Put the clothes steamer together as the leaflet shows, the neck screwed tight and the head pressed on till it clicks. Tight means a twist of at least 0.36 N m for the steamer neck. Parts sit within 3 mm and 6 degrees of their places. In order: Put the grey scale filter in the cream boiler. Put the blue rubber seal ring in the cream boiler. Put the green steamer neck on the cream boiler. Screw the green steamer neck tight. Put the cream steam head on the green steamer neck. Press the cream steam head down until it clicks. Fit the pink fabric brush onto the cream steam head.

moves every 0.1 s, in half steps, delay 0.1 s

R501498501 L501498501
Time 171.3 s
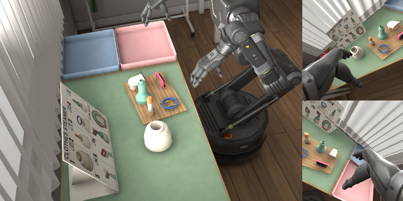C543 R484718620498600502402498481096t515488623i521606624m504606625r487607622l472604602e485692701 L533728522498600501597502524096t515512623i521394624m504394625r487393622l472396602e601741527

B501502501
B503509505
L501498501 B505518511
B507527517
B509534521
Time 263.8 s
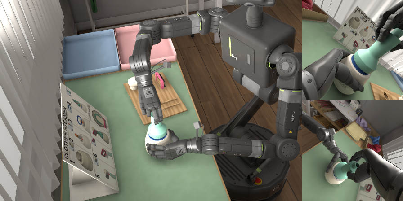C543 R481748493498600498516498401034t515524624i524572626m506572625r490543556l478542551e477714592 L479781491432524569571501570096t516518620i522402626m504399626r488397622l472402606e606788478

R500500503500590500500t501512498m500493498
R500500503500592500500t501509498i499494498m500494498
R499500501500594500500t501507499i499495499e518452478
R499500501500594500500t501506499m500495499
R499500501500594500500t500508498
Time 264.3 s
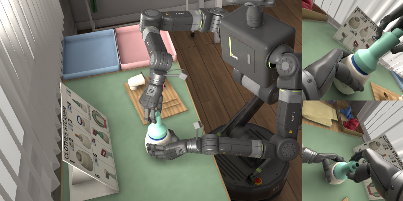C543 R480748492497600500442498419034t516523624i524572625m506572625r490543556l478542551e478703594 L479781491432524569571501570096t516518620i522402626m504399626r488397622l472402606e606788478

R499500501500594500500t500510498i499494499m500494499e534472437
R497500503501590501500
R498500504501586501500t500512498
R498500504500582500500t500511498e541492433
R498500504500580500500m500496498
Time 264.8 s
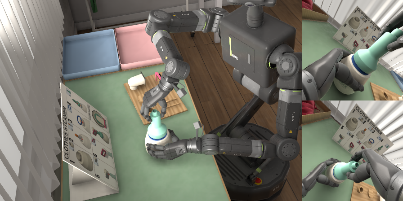C543 R478748492498600502401498484034t516522624i524571626m507571625r490543556l478542551e487696579 L479781491432524569572501570096t516518620i522402626m504399626r488397622l472402606e606788478

R500500503501572501500t500510498i499496499e538518439
R501500504500566500500t500509498i499497499m500497499
R500500506500558500500
R500500506501550499500t501513497i499496499m499496499
R500500503501538499500t501518496i499494499m499495498
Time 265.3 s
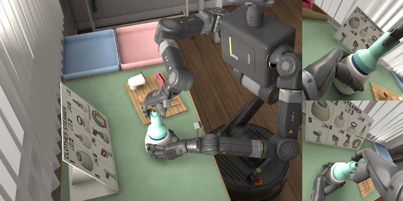C543 R478748492499600503409498541035t515521624i524570625m507571625r490543556l478542551e496699564 L479781491432524569571501570096t516517620i522402626m504399626r488397622l472402606e606788478

R500502503500528500500t502520495m500494498
R498502504500516500500i498493499
Rt503518496
R498500504t503517497m500495499
Rt503516497
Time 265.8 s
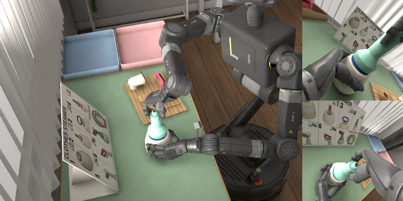C543 R477748493499600503417497556034t515522624i524570625m507570625r490543556l478542551e500701559 L479781491432524569571501570096t516517620i522402626m504399626r488397622l472402606e606788478

hold
Rt501508498i500497499m500498499
Rt500501500i500501500m500500499
Rt500499500m500501500
Rt500499500i500502500m500502500
Rt500499499i500503500m500503500
Rt500499500i500504500m500504500
Rt500494500i500508500m500508500r500498503l501498502
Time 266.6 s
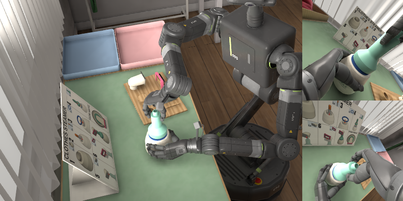C543 R477749493499600503417497556040t515517624i524572625m507572625r490543556l478542551e500701559 L479781491432524569571501570096t516518620i522402626m504399626r488397622l472402606e606788478

Rm500507501r500497504l500499503
Rr500500505l501498505
Rt501500500r500500503l500499504
R501498501500494500500t500501500r500500502
R501498501500484500500t500501500r500500502l500500502
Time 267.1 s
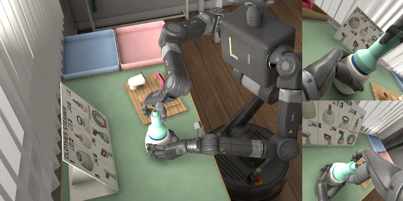C543 R477749493500600503417498556053t515512624i524580625m507580625r490541561l479540556e500701559 L479781491432524569571501570096t516518620i522402626m504399626r488397622l472402606e606788478

R500498503500468500500r500500502
R500498503499454499500r500500502l500500502
R500498503499440499500r500500502
R501496501500428500500r500500502
R501496501500418500500l501500501
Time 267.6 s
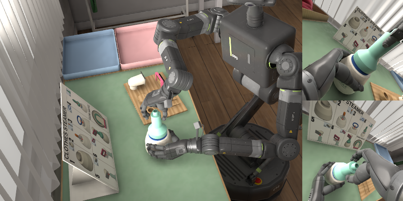C543 R478749492499600503404498527052t515513624i524580625m507580625r490541564l478540559e494700566 L479781491432524569571501570096t516518620i522402626m504399626r488397622l472402606e606788478

R501496501500410500500r500499501e453496575
R500498503499402499500
R500498503499394499500
R500498503499394499500e459528578
R500498503497392500500
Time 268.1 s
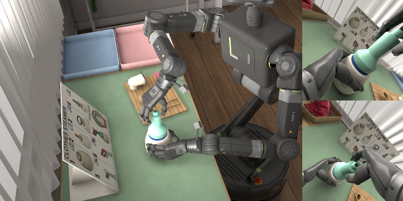C543 R479749491497600502414498448052t515513624i524580625m507580625r490540566l479540560e482701585 L479781491432524569571501570096t516518620i522402626m504399626r488397622l472402606e606788478

R501498501497396500500
R499498501499400499500
R499498501499406499500
R499498501499406499500e498540486
R499498501500406500500
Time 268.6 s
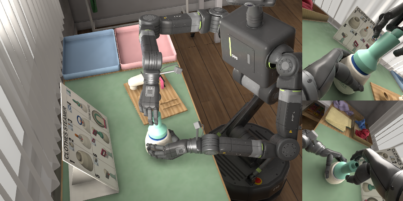C543 R481748492497600499487498401052t515513624i524580625m507580625r490540566l479540560e476711595 L479781491432524569571501570096t516518620i522402626m504399626r488397622l472402606e606788478

R500498500500410500500
R503498500500416500500
R503498500499426501500
R501498501499436501500
R501500501500452500500
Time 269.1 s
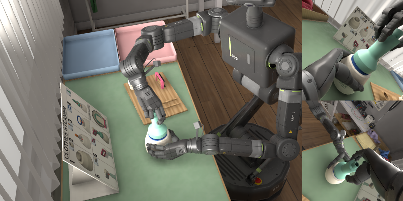C543 R481748494499600497558498419052t515513624i524580625m507580625r490540566l479540560e480718583 L479781491432524569571501570096t516518620i522402626m504399626r488397622l472402606e606788478

R501498501500466500500
R501498501500480500500
hold
hold
hold
